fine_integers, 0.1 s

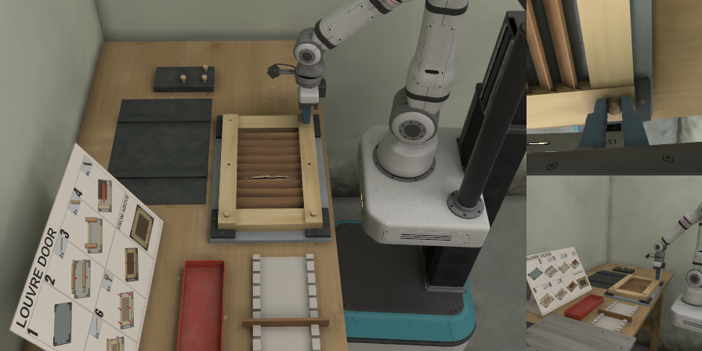R 324 -57 46, 0 0 -100, 5 -100 0, 13. Base. Camera 374 1135 1175, 3 -66 -75, -100 -5 0
32435,-5709,4642,-31402,-822,39,1291,0,0,0

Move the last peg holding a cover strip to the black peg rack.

32455,-5765,4830,-31411,-206,41,31,19,-3,4
